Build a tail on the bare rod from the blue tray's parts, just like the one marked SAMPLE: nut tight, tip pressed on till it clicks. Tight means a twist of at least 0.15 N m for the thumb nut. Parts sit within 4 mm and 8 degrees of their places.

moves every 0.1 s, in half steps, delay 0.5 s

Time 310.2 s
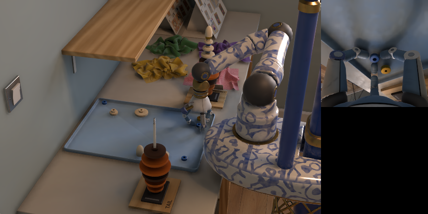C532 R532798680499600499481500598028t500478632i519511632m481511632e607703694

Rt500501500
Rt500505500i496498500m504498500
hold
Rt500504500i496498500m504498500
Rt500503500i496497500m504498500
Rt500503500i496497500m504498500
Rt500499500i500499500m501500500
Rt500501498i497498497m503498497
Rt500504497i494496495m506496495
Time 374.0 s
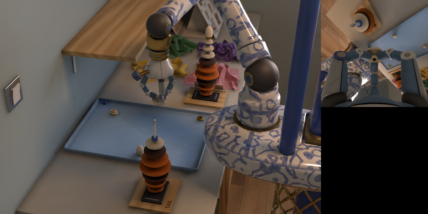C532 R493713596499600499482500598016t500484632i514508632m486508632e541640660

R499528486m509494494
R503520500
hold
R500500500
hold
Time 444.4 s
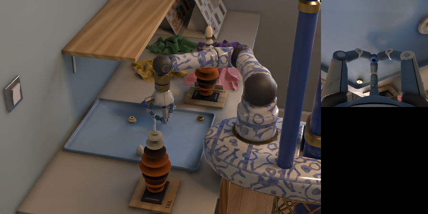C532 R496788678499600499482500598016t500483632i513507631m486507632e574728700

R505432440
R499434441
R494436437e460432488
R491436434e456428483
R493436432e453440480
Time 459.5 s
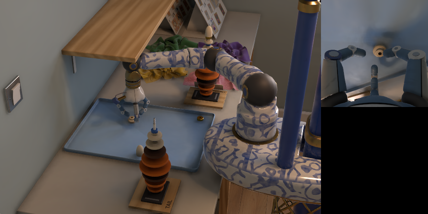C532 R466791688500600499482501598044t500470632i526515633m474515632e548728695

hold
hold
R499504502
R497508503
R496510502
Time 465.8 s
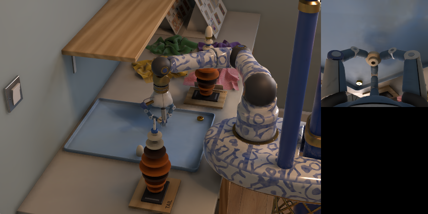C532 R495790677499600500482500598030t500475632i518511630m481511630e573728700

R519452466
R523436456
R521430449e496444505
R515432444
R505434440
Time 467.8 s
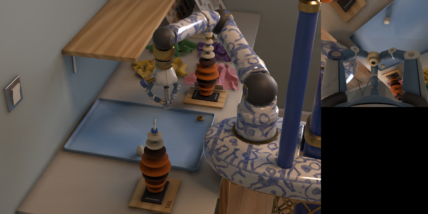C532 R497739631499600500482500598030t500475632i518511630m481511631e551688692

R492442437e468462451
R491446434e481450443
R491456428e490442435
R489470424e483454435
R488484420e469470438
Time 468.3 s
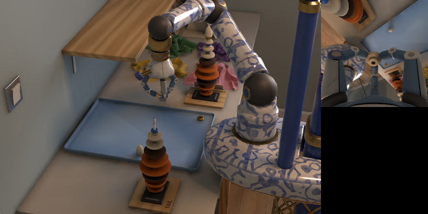C532 R494722614499600500482500598030t500475632i518511630m481511630e542671679

R486494419e463482439
R488504420e464488441
R490514430e467496450
R493524457e478502473
R496530483e488506495
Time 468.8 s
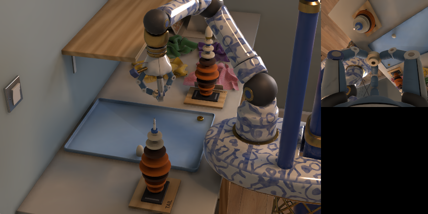C532 R492711596500600500482500598030t500475632i518511630m481511630e536659663

R500520500e496506505
R502508501
hold
hold
R500504503
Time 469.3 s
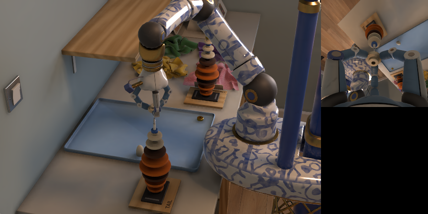C532 R489714579500600500482500598030t500475632i518511630m481511630e527656649

R499508504
R499510504
R500508503
R502506501
hold
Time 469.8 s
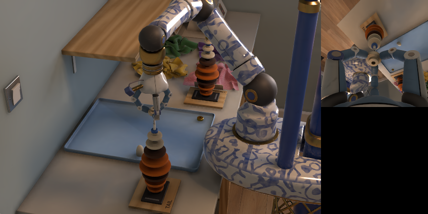C532 R489716579499600500482500598030t500475632i518511630m481511630e527657650

hold
hold
Ri493496496m507495496
hold
R501500498
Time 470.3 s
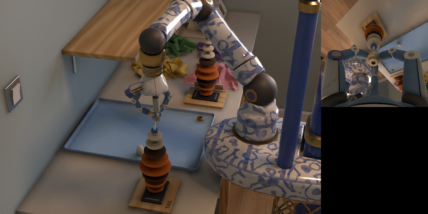C532 R489718580499600500482500598030t500475632i518511630m481511630e527657650

R503502500
R502504501
R500506500
R500508500
R500510500
R500510500
R500510500
R500510500
R500512500
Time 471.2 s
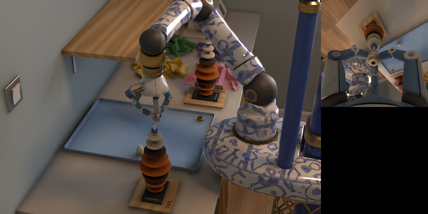C532 R489719580499600499482500598030t500475632i518510630m481511630e527657650

R500512500
R500510500
R500510500
R500512500
R500512500
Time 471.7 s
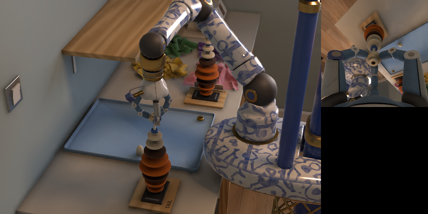C532 R489722580499600500482500598030t500475632i518510630m481511630e527658651

R502510501
R502510501
R500512500
R500512500
R500512500
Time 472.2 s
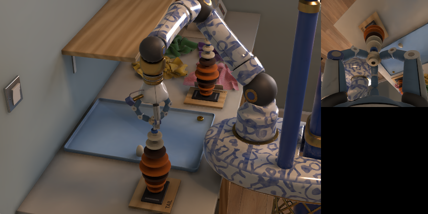C532 R489725580499600500482500598030t500475632i519510630m481511630e526658651

R500510500
R500508500
hold
hold
hold
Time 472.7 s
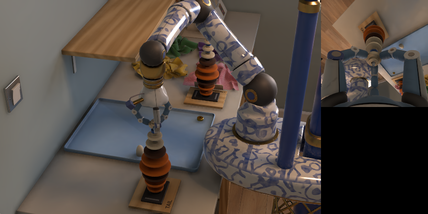C532 R489728580499600500482500598030t500475632i519510630m481511630e526659651

hold
R500502500
hold
R500504500
hold
R502502501
hold
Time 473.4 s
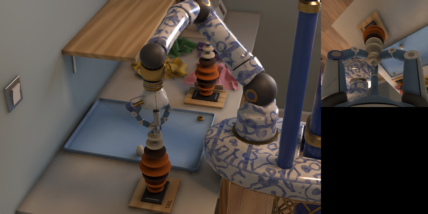C532 R489730580499600500482500598030t500475632i519510630m481511630e525659651

hold
Rm507496497
Rt500502499i497498499m503498499
Rt500499500i500500501m500500501
Ri501501500m499500500
Rt500498500i501501500m498501500
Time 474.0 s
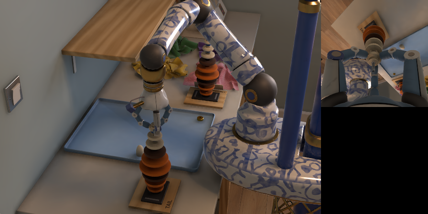C532 R489731580499600499482500598030t500475632i519510630m481511630e525659651

Rt500498500i502501499m498501499
Rt500497499i502502499m498501499
R500500500t500498500
Ri502502501m498501501
Rt500500501i502501502m498501502
Ri502501502m498501502
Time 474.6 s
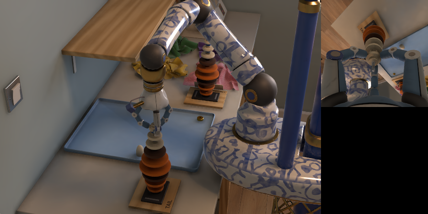C532 R489731580499600500482500598034t500473632i520511631m479512631e525659651

Ri502501501m498501501
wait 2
R500486500
R500468500
R499444502e511488499
R502424504e515486498
R504428517e523486507
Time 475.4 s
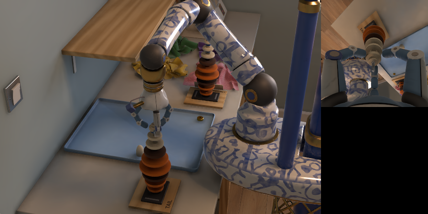C532 R489731580499600499482500598041t500471632i524514632m475514632e525659651

R509444535e528490519
R512466559e535498542
R516484578e542508558
R522508584500502500500e545516566
R528528580500504500500e545522566
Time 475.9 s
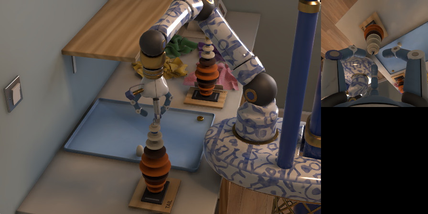C532 R489718581499600499482501598041t500471632i525514632m475514632e528657651

R528544575501508498500e542526561
R526554568501508498500e540528554
R524558564501508498500e542528550
R524560564503510500500e543530548
R526560565501510498500e546532548
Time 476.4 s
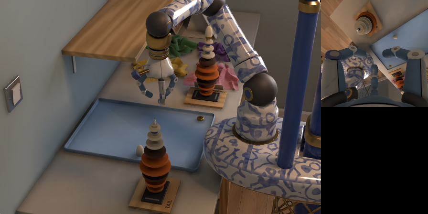C532 R494713598498600499483501598041t500471632i525514632m475514632e538657662

R527560566500510500500e550534546
R529560568500508500500e555536543
R531562567501508498500e558538540
R529562568501510498500e559538536
R527560566502510501500e560536531
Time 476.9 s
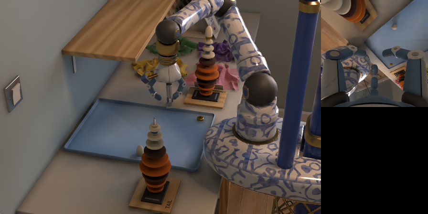C532 R500728616498600499491500600041t500471632i525514632m475514632e549665678

R529558568502510501500e563538528
R530560566503508500500e564538524
R531562567501508498500e566540518
R531562567500510500500e569540515
R533556569502510501500e570536511
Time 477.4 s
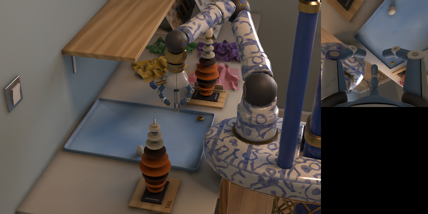C532 R508745633499600499499501600041t500471632i525514632m475514632e564675689

R534552570503510500500e570534505
R534550570503510500500e569534500
R535546573501510498500e568532496
R535542573500510500500e566526491
R533540574502510501500e562524487
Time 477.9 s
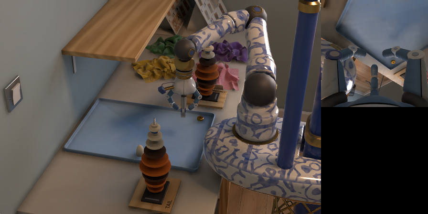C532 R516761651498600499507501600041t500471632i525514632m475514632e581686695

R533540577503510500500e556524488
R535542578503510500500e550526485
R535544576503510500500e544526486
R533546569503510500500e537528488
R523542550
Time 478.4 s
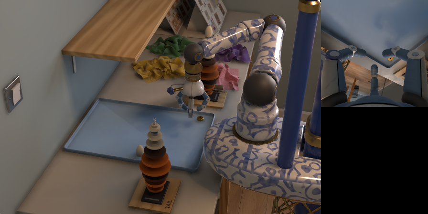C532 R526774672498600499517501599041t500471632i525514632m475514632e603696694

R513536525
R505524510
R500510503500500500500
hold
hold
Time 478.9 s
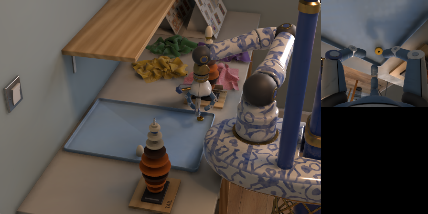C532 R534785689498600500525501597041t500471632i525514632m475514632e613703692

R500504500t500502500i499500500m501500500
R498508499
R498510499t500504499i497498499m504498499
R497510500t500502500i499499500m502499500
R499510502t500501500i499499500
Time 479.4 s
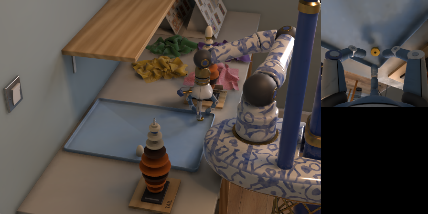C532 R535789691498600500525501597041t500471632i525514632m475514632e614705692

R500510500t500504499i495497498m505497498
Rt500499500i499500500m501500500
R500502500t500502499i496498498m504497498
Rt500500501i501500501m499500501
Rt500502500i498499500m502499500
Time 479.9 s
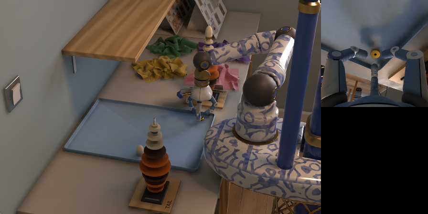C532 R535792691499600500525501597036t500474632i523513632m478513632e613706692

Rt500505498i494496497m506497497
R500502500t500500501i501501501m499501501
R500506500
R500510500
R500510500e502512501
R499508502
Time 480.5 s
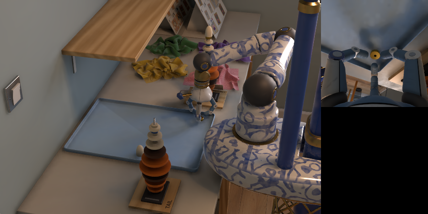C532 R535793691499600500525501597027t500477631i519511631m482510631e613707692

R499508502
R499508502
R500508500
R500506500
R501506498
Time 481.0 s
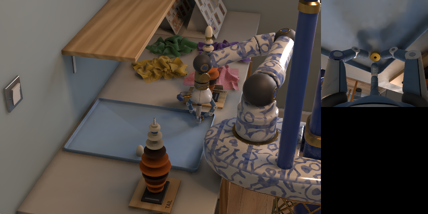C532 R535795691498600500525501597032t500476633i521512632m480512632e613708692

R501506498
R498506499
R498506499
R500500500t500499500
hold
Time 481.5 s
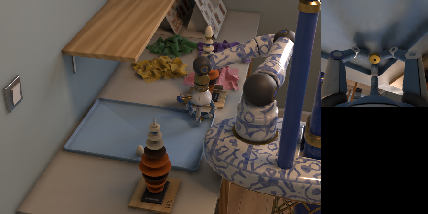C532 R535797691499600500525501597032t500476633i521512632m480512632e613709693

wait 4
Rt500503500i498499500m502499500
Rt500505500i496498500m504498500
hold
Rt500504500i496497500m504498500
Rt500503500i496497500m504497500
Rt500503500i501500500m499500500
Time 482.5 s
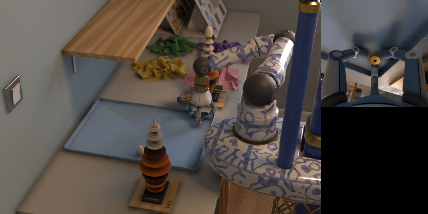C532 R535797691499600500525501597032t500476632i521512632m480512632e613710693

R500502500t500500499i498499499m501499499
Rt500502498i495497497m505497497
Rt500503497i492495495m508495495
R500500500t500504497
Rm507497496
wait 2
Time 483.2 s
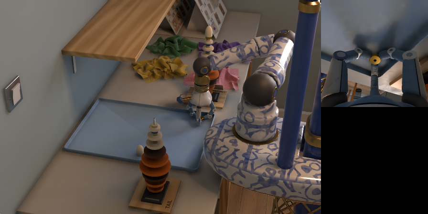C532 R535797691498600500525501597023t500482633i517510632m483510632e613710693

R498500499
hold
R500500500
hold
R500498500
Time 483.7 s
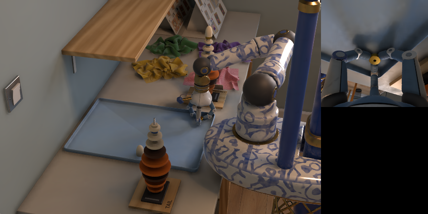C532 R535798691499600500525501597020t500482631i516509632m485508631e613710693

R500492500
R500486500
R498482499
R497478497
R497472497
R497468500
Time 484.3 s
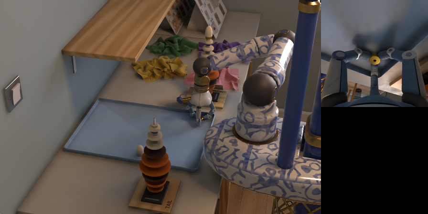C532 R535797691499600500525501597020t500482631i516509632m485508631e613709693

R497478500e501492498
hold
R500498500
hold
R501498498t500504498i491496495m508497496
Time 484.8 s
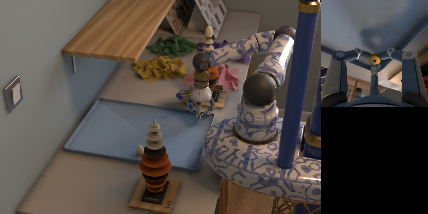C532 R534792691498600500525500597020t500482631i516509632m485508631e613706692

R497486492t500505498i490495494m509496495
R493468483500496500500t500505497
R488446468501492498500e490470499
R483434456501490498500e483466501
R477436445498488499500e472464505
R469444441498488499500e462466507
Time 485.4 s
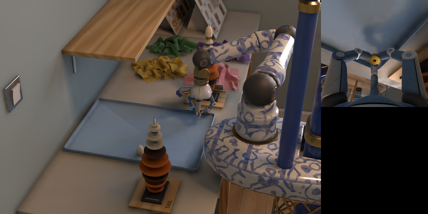C532 R534789691498600500525501597020t500482631i516509632m485508631e613705692

R465448434498488499500e451470510
R460448428498490499500e443470511
R460448428499490502500e438466510
R461450429499488502500e437468506
R464450431497488500500e436468503
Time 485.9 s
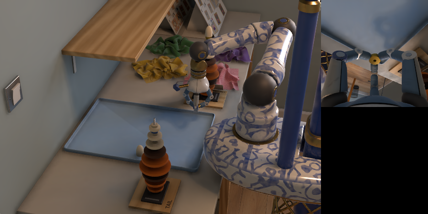C532 R529773679499600501516499599020t500482631i516509631m485508631e607695693

R466450433498488499500e435468499
R466446433497490500500e436466494
R468442430497490500500e437464490
R467440431499490502500e437462484
R466440433500492500500e435462480
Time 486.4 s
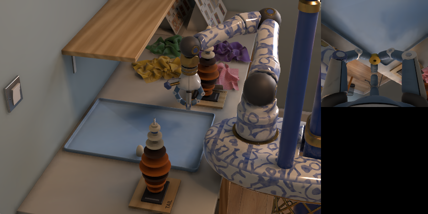C532 R520761662499600501507499600019t500482631i516509631m485508631e594688694

R469442433498492499500e438464477
R473444434497492500500e442464473
R471446432497492500500e443464471
R470446431498494499500t500505498m510497495e441464464
R468444430500494500500e441466459
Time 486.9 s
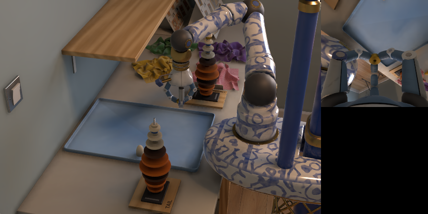C532 R511747644499600501498499600019t500482631i516509631m485508631e577678692

R470442431499492502500e445466457
R473442431499492502500e449466455
R474444432499492502500e453468451
R476444431500492500500e455470448
R476446431498494499500e455472445
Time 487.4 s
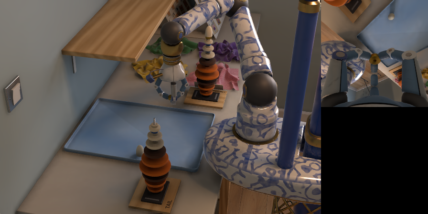C532 R503732626500600500491500600019t500482631i516509631m485508631e561668684

R477456426497496500500e457474443
R478470422499496502500e459476440
R480482416e459478435
R484490412e459482432
R489502419e462488440
